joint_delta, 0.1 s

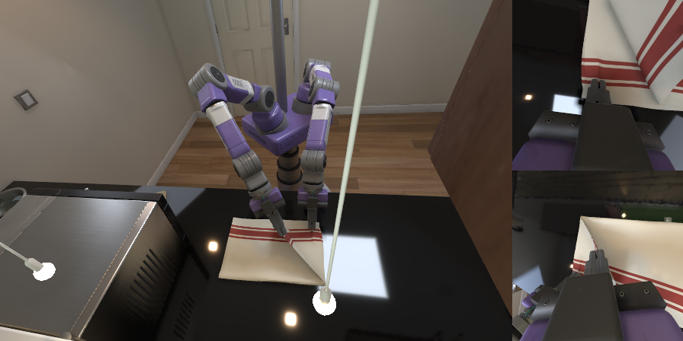R joints 66 32 39 98 -36 16 11, 522 -467 111, 62 0 -78, -34 -90 -27, 2. L joints -42 87 5 43 -29 37 14, 522 -339 22, 34 -35 -87, -71 -70 0, 2. Torso joints 287. Camera 865 -706 754, -64 35 -68, 58 81 -13

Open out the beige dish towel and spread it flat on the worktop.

R606470585538563482481502 L496426485592494456521502
